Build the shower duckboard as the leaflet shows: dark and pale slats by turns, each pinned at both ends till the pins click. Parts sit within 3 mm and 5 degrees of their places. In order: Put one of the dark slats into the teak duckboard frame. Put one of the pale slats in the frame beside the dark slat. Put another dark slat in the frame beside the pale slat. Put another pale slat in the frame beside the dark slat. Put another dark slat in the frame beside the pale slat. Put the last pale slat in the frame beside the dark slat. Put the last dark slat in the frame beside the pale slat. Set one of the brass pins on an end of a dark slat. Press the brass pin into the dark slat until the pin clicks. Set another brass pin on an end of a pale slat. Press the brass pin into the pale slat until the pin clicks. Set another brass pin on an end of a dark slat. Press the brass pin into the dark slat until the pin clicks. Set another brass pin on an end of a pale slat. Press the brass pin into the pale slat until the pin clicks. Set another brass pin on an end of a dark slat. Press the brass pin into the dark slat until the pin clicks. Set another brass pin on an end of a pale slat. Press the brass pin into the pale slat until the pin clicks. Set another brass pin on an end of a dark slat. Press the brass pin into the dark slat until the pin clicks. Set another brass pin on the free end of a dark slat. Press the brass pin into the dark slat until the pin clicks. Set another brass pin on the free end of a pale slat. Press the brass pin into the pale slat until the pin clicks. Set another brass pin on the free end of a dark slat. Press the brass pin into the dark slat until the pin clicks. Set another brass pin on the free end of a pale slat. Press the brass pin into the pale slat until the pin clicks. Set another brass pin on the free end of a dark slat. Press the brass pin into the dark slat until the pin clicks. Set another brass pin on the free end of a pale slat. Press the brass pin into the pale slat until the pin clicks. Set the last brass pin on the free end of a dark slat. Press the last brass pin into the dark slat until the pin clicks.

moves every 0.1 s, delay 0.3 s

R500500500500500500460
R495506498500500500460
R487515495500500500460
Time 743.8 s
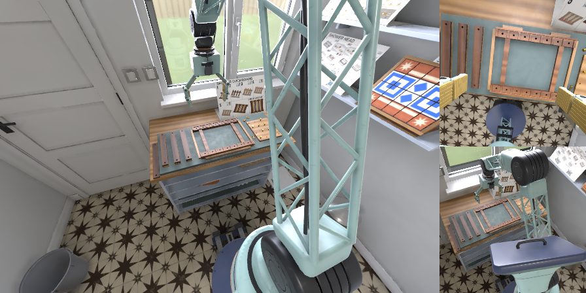C548 R485608426500600500595500531176e519461332

R478524493500500500460
R473529492500500500460
R470533490500500500460
R470535489501500500460
R470534489501500501460
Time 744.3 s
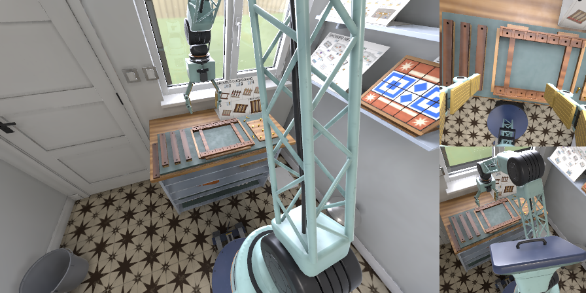C548 R478616423500600500595500531131e515463334

R469534490500500501461
R470534490500500501500
R469534489
R471532489
R473530491
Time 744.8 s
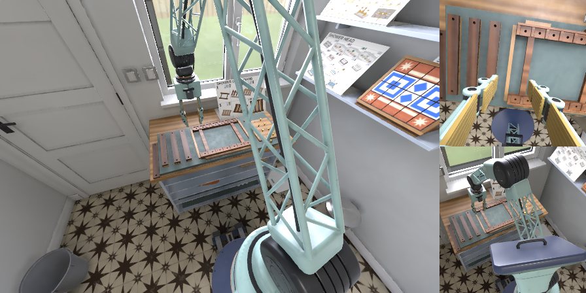C548 R463633418501600500595499531066e502470340

R478526493
R483520494
R489512496
hold
R500500500
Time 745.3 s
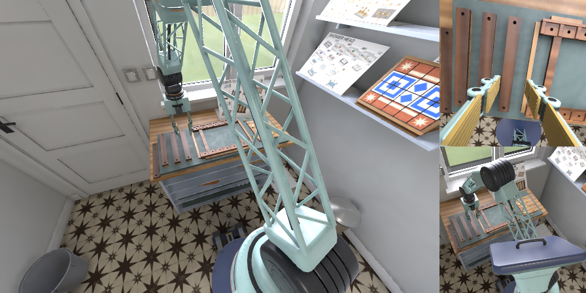C548 R447652413502600500595499531056e489480346

hold
hold
R499507503
R497519509
R495530511
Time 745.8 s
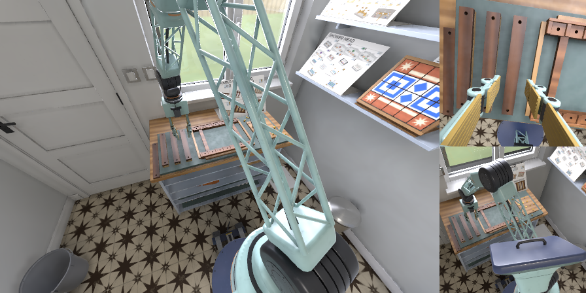C548 R445654412500600500595500531056e487481346

R496534509
R498530506
R499523503
R500515500
R500510500
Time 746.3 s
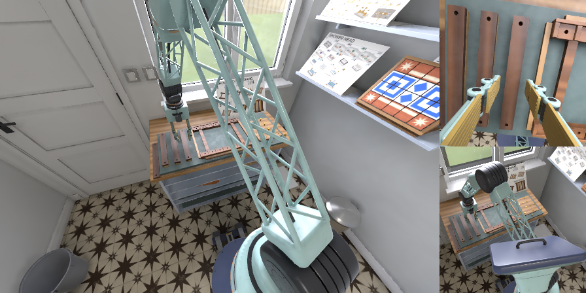C548 R443667416501600499595500531056e483489354

R500505500
hold
R499500500
R499500500500500501460
R500500500500500501460
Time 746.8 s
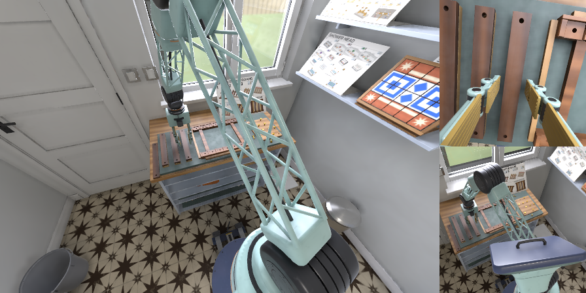C548 R443674417500600500595500531056e481494358

R501500500500500500460
R500500500500500500460
R500500500500500500460
R500500500500500500490
R500500500500500500490
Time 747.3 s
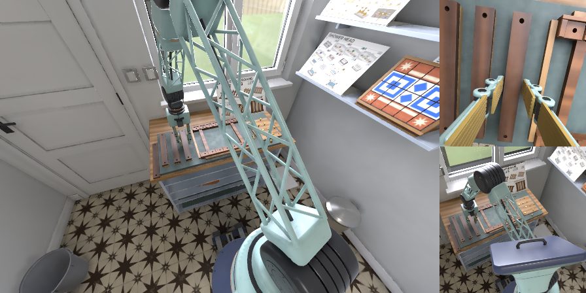C548 R443674417500600500595500531036e481494358

R500500500500500500490
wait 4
R501486501
R505473502
R520470506
R534478511
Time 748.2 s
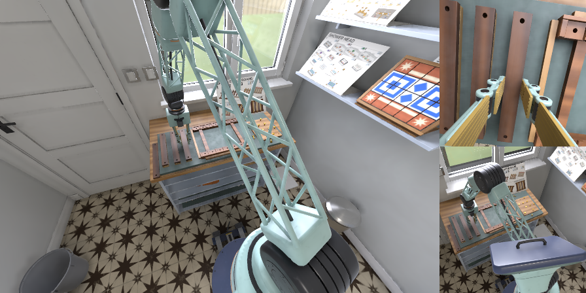C548 R443674417500600500595500531035e481494358

R544487514
R547495515
R547500516
R547501516
R548500515
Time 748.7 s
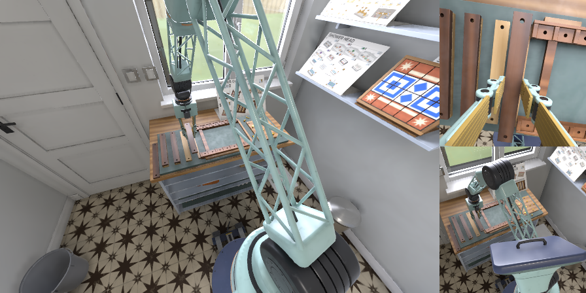C548 R453662420499600500595501531035e493485355

R548500515
R548500515
R548500516
R548500516
R548500516
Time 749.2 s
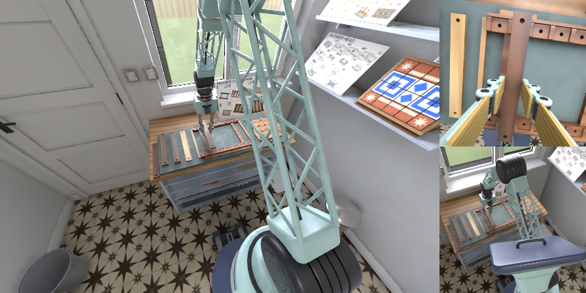C548 R483661429498600499595502531035e509484361

R548500516
R548500515
R548500515
R547501516
R545502515
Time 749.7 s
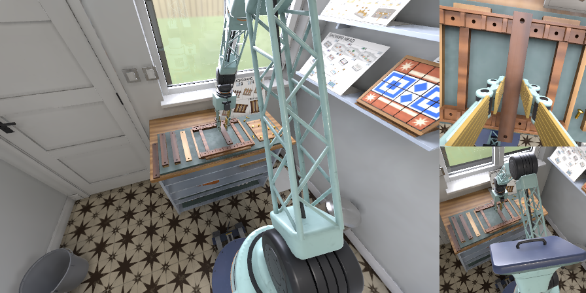C548 R509661438498600499595502531035e525485366

R540504513501500498500
R529508510
R517511506
R508509503
hold
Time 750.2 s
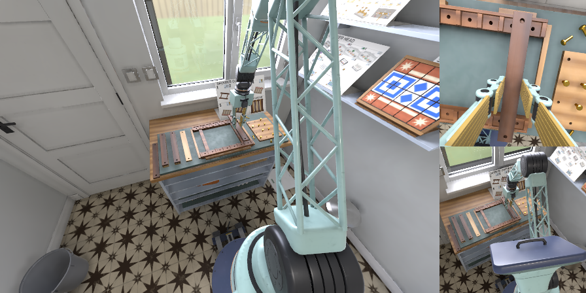C548 R535662446498600499595502531035e540488371

hold
hold
R499505499498500499500
R500509499496500499500
R500510500
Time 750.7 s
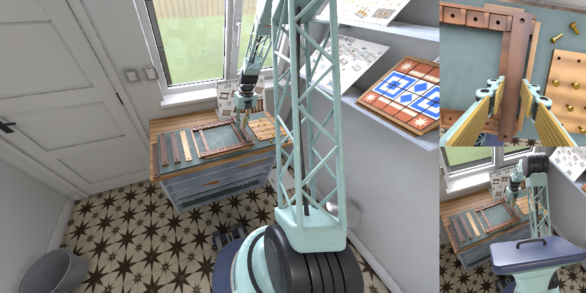C548 R540666448500600500595500531035e542490373

R500507500
R500505501
R500505502502500500500
R500504501503500501500
R500504500503500501500
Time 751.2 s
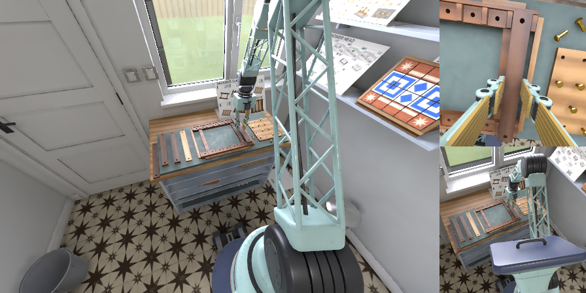C548 R539669448501600496595500531035e542493376

R500502499
hold
hold
R500500500500500500510
R500500500500500500504
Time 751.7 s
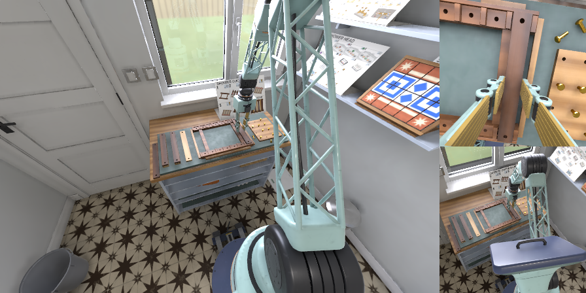C548 R539672448500600500595500531035e542493376

hold
hold
hold
hold
hold
hold
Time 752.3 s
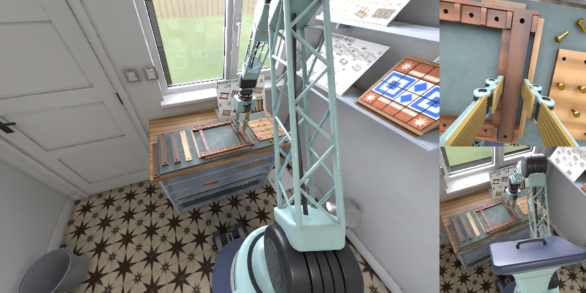C548 R539672448500600500595500531039e542493376

R497486499
R491473496
R476471490
R461480486500500500517
R452490482
R450495480
R449499481
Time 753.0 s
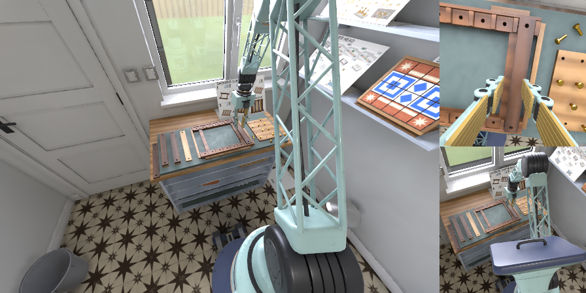C548 R534663446500600501595500531039e539487370

R449498481
R449498481
R449498481
R449498481
R450498480
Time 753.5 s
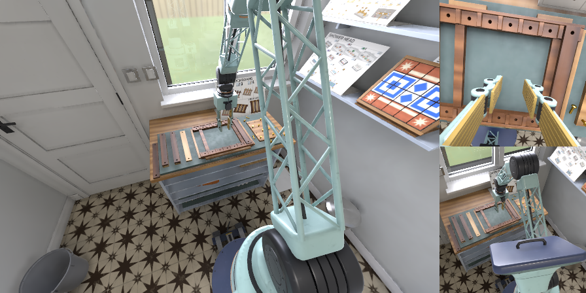C548 R510660437501600501595499531047e522483363

R450499480
R450499481
R449499481
R449498481
R452498482
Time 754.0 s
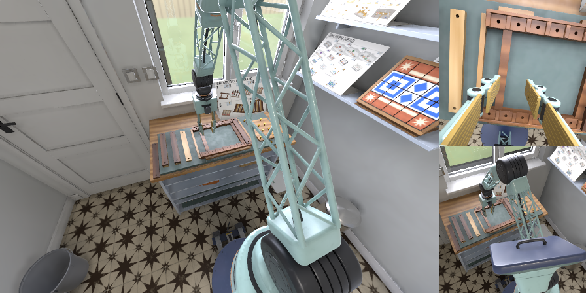C548 R482658426501600501595498531056e505481356

R456499483
R463499486
R472499489
R486500495
R496500499
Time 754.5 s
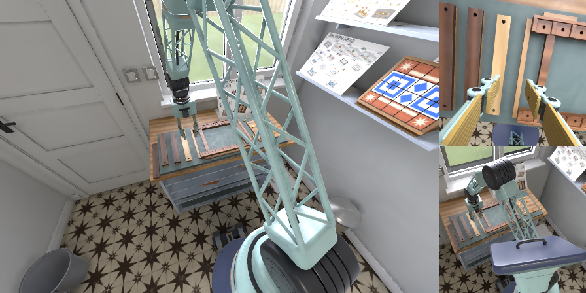C548 R452657415501600501595498531056e490482349

hold
hold
R499513506
R497525510
R496534511
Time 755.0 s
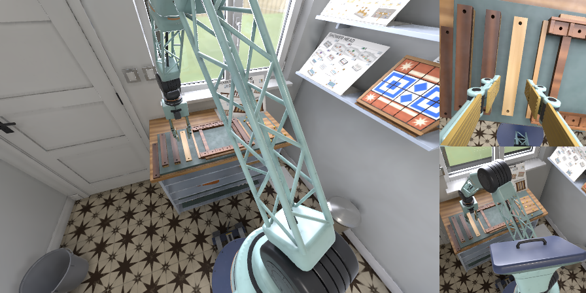C548 R444657412501600500595499531056e486482347

R498533507
R499527504
R499520501
R500512499
R500508500
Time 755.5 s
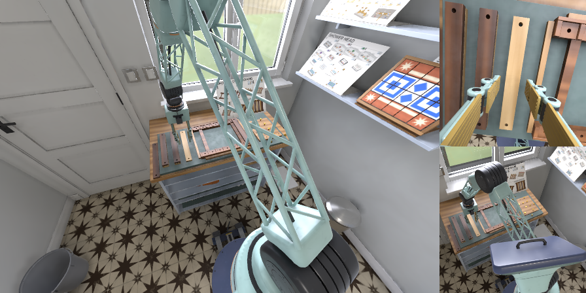C548 R443670416500600499595500531056e482492356

hold
R500501500
hold
R500501500500500500460
R500501500500500500460
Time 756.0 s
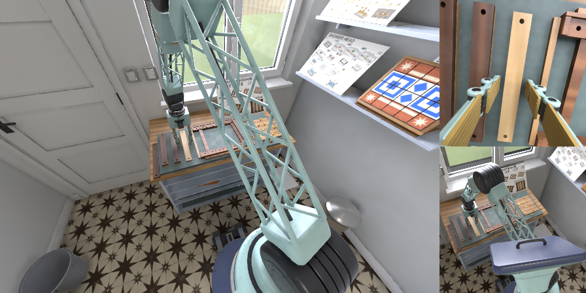C548 R443676416500600500595500531056e480496359

R500500500500500500460
hold
R500500500500500500460
R500500500500500500464
hold
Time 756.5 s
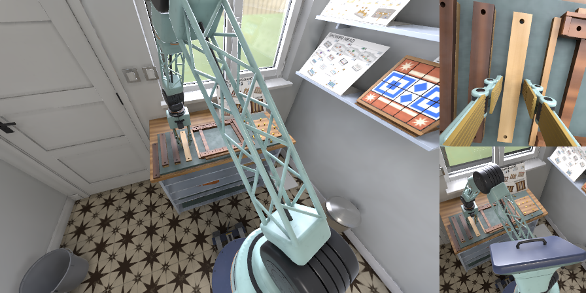C548 R443677416500600500595500531039e480496359

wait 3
R501486500
R504472501
R515465504
R527469509
R539480513
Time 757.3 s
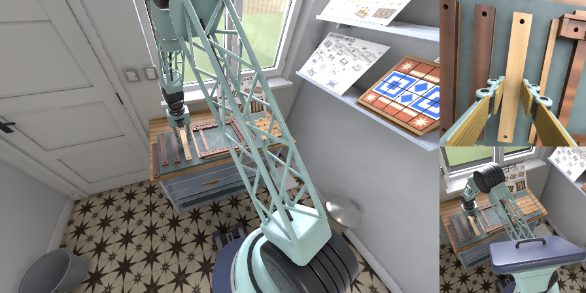C548 R444673416500600500595500531035e481494357

R546491516
R548500518
R549500517
R548500516
R548500516
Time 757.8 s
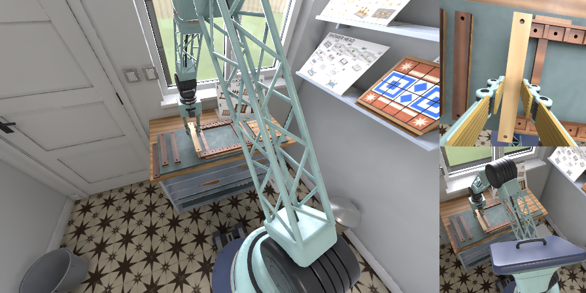C548 R462661423499600500595501531035e495485355

R548500516
R549500516
R549500516
R548500516
R548500516
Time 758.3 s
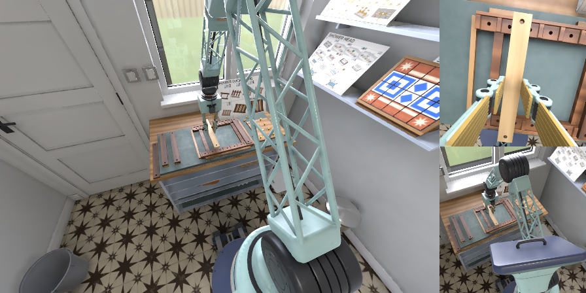C548 R489661431498600500595502531035e511484361

R548500516
R545501515
R541503514
R530509511
R518513506
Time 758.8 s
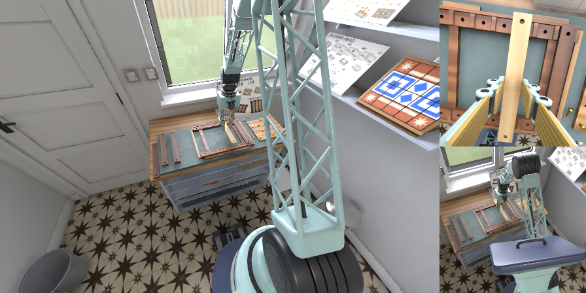C548 R516661440498600500595502531035e527485366

R508509502
hold
hold
hold
R500505500498500499500
